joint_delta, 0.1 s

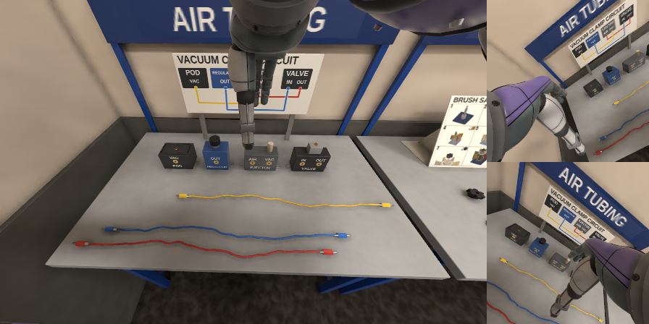R joints 126 22 -68 123 -96 112 -83, 355 2 415, 0 0 -100, 100 0 0, 96, tips 15 -12 123, 21 106 124, 4 106 125, -13 107 122. L joints 19 88 56 112 97 -110 22, 307 414 475, 0 0 -100, -100 0 0, 96, tips 15 12 123, 20 -106 124, 4 -95 125, -13 -100 122. Torso joints 497. Base. Head 2 45. Camera 130 3 542, 70 2 -71, 3 -100 0

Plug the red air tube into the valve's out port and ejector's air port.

L500500500500500500500476i497500500m501549458r502559461
